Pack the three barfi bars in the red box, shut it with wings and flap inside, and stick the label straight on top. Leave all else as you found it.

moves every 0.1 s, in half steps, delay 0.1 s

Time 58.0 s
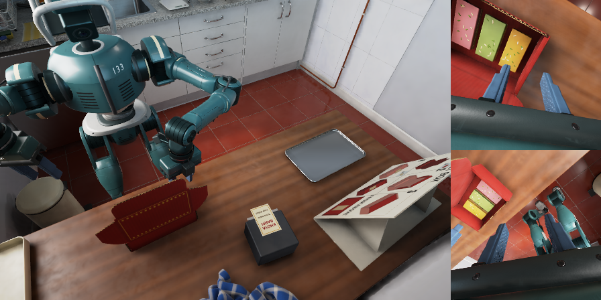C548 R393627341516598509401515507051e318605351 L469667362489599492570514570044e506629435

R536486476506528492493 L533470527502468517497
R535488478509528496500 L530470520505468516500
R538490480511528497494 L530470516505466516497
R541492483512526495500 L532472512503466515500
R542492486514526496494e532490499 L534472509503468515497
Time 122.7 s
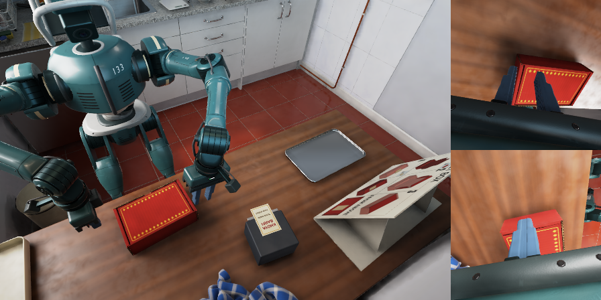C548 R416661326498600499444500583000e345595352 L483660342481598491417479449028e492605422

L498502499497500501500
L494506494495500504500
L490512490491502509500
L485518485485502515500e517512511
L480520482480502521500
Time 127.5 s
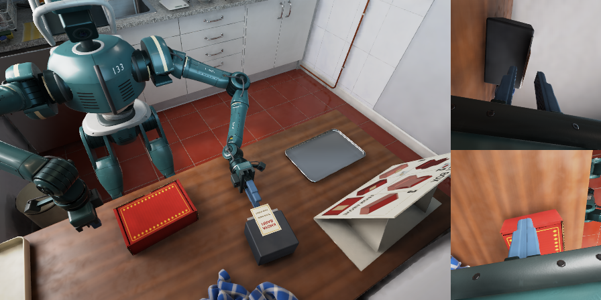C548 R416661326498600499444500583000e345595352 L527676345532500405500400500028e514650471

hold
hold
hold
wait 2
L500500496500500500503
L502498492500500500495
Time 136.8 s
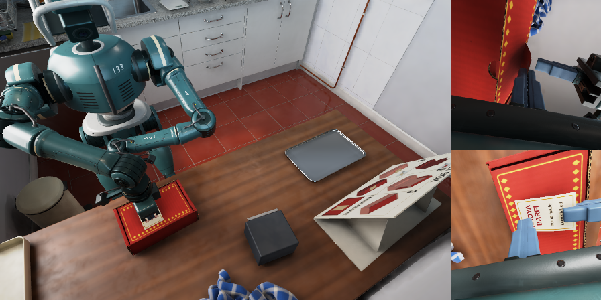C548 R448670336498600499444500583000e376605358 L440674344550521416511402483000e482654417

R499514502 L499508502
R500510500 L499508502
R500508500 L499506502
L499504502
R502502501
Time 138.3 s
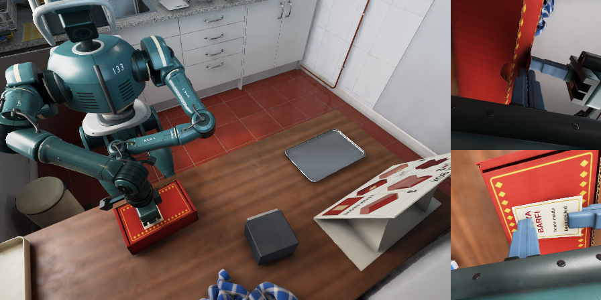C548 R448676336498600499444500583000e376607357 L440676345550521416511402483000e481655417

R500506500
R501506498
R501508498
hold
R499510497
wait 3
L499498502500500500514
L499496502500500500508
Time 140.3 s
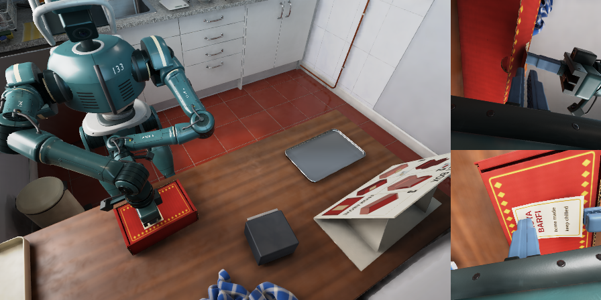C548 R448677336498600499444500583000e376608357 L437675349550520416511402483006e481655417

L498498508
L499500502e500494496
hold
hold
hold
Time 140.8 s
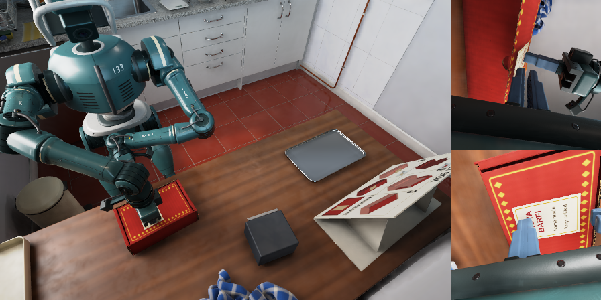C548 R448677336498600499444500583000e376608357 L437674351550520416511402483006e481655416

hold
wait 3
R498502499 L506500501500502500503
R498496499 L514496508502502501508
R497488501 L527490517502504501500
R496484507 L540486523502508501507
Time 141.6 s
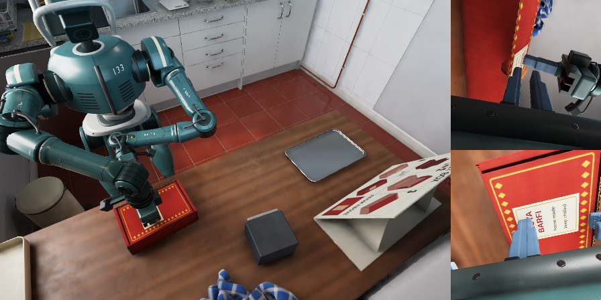C548 R447675336498600499444500583000e376607357 L441673353547521415511402482019e484654418

R491490518 L553484528504510502500
R488496523 L560484532504510502513
R491502518 L564484534504508502500e571466567
R494506511 L566486533504506502518
R497510505 L569488528504506502500
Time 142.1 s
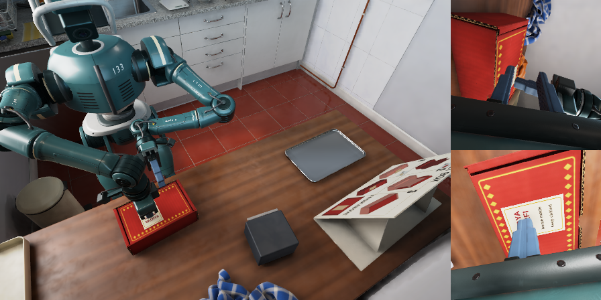C548 R445675340498600499444500583000e372604356 L455669361541525412511403478043e502646435

R499512502 L569490523504506502520
R500510500 L572488522504506502500
R500508500 L572488522504506502520
R500506500 L573486521504506502500e536460598
L572486518504506502513
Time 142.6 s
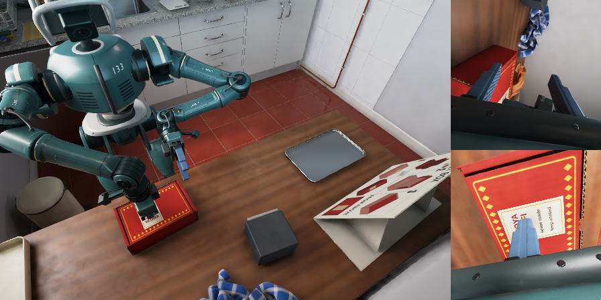C548 R445677341498600499444500583000e372605356 L474666367535528411511404474077e515637460

L572486514
L569484512502502501509
R499500502 L570482510504500500500
R499494502 L572480509504500500508
R496488503 L574478506504500502500
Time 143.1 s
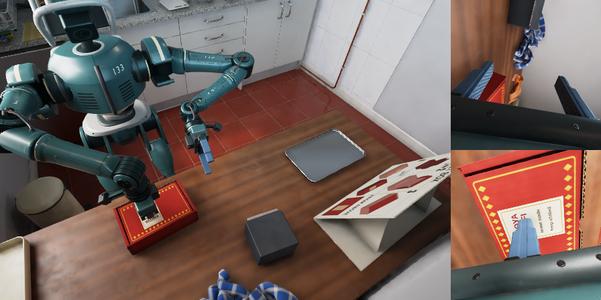C548 R445677341498600499444500583000e372605356 L493662370533531411512405471101e517631481

R494486506 L573478503504500502506
R489490517e490478502 L566478499
R487496525 L558480497502500501500
R489502521 L540486497
R493508512 L523490499
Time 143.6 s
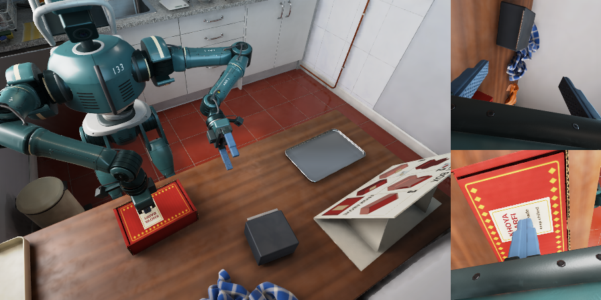C548 R443675345498600499444500583000e370601356 L509656370532534412513406469107e516628491

R496510503 L510496498
R499512502 L503498499
R500512500
R500510500
hold
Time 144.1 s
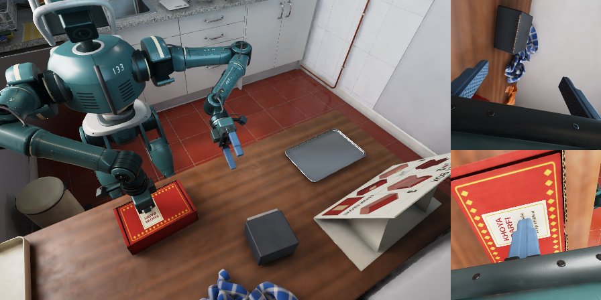C548 R442677345498600499444500583000e369602356 L510656370533534412513406469107e516628491

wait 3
R500500500
R500494500
R498488504
R494486508
R489488517
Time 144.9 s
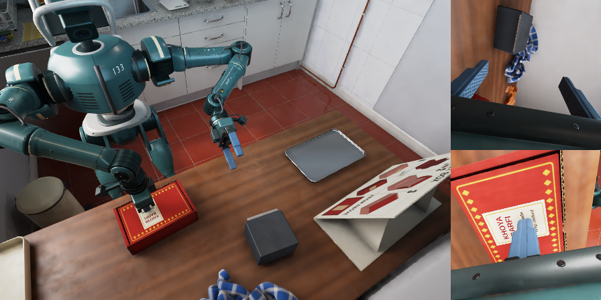C548 R442675346498600499444500583000e368600356 L510656370533534412513406469107e516628491

R486494522
R489502521
R493508512
R497512505
R499512502
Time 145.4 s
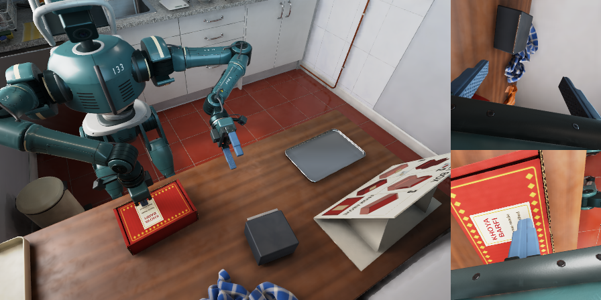C548 R439676350498600499444500583000e366599355 L510656370533534412513406469107e516628491

R500510500
R500508500
R500506500
R500504500
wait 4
R500500500
R500494500
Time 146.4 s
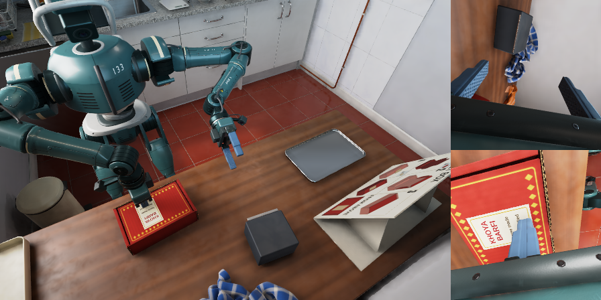C548 R439677350498600499444500583000e367600355 L510656370533534412513406469107e516628491

R500486500500500500514
R498474499500500500509
R493464496500500500528
R475450487
R454440480500500500539
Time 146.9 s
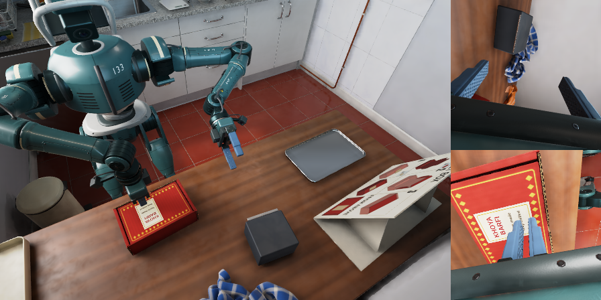C548 R437670349498600499444500583019e363596355 L510656370533534412513406469107e516628491

R442440473
R439452470500500500537e439472499
R440464468
R437470469501500503534
R435474470
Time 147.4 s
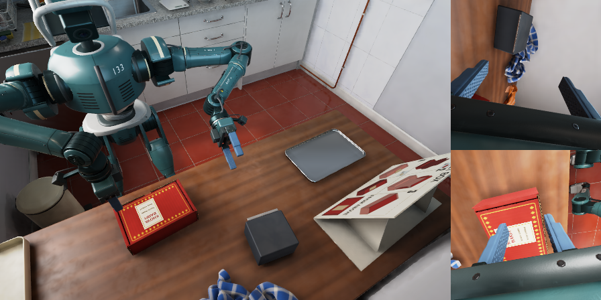C548 R421657341498600499444500583064e347590355 L510656370533534412513406469107e516628491

R433474469500500500531
R430478470
R429480471500500500525
R434488474e445498505
R443492474501500503510
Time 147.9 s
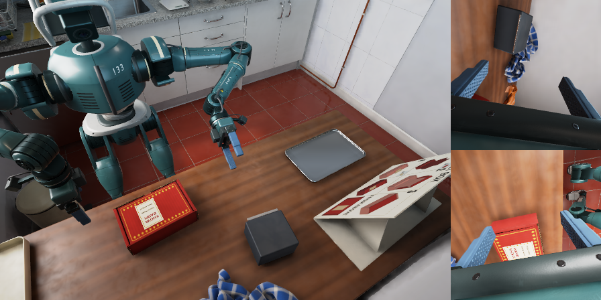C548 R403652334498600499443500582107e329589355 L510656370533534412513406469107e516628491

R458494480
R473498488
R487500495
hold
hold
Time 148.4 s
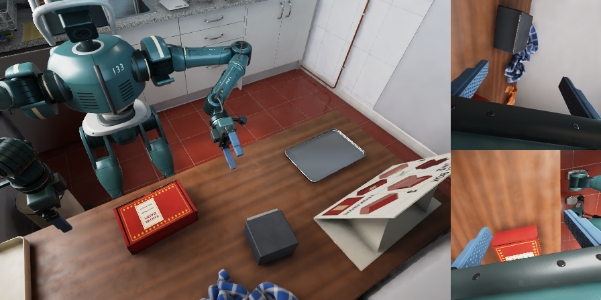C548 R396651331498600499443499582110e324590355 L510656370533534412513406469107e516628491

R500500500
hold
hold
hold
hold
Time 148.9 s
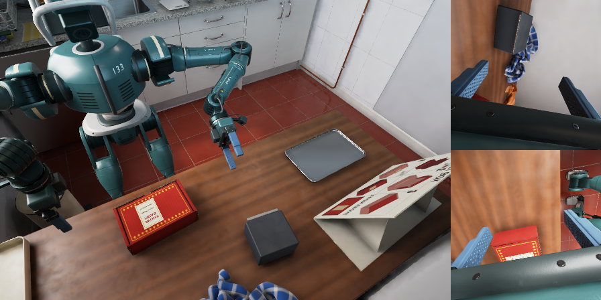C548 R396651331497600499443499582110e324590355 L510656370533534412513406469107e516628491

hold
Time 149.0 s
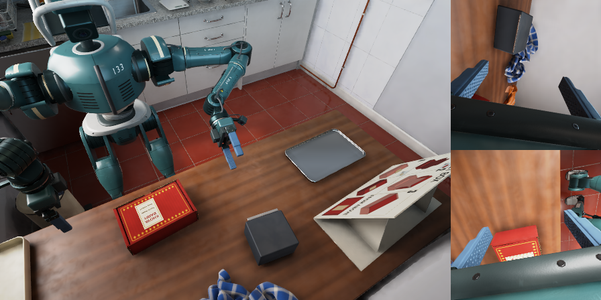C548 R396651331497600499443499582110e324590355 L510656370533534412513406469107e516628491

hold
hold
hold
hold
hold
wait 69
done
